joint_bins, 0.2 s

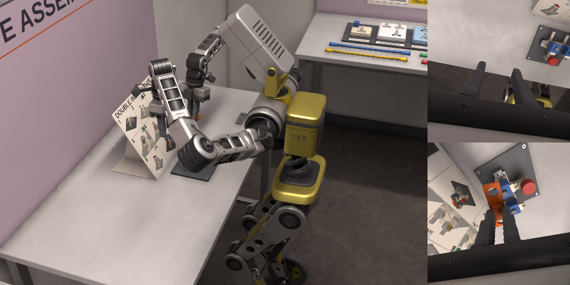R joints 120 21 -99 109 -64 71 8, 352 13 192, 3 20 -98, -97 24 2, 13. L joints 143 64 -103 108 -56 115 -131, 321 299 322, 0 0 -100, 0 -100 0, 42. Torso joints 380. Base. Camera -277 1456 1190, 29 -76 -58, -94 -34 -2

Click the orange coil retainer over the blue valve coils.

114 107 125 123 114 117 111 0 128 129 128 129 128 127 128 97 130 128 128 128
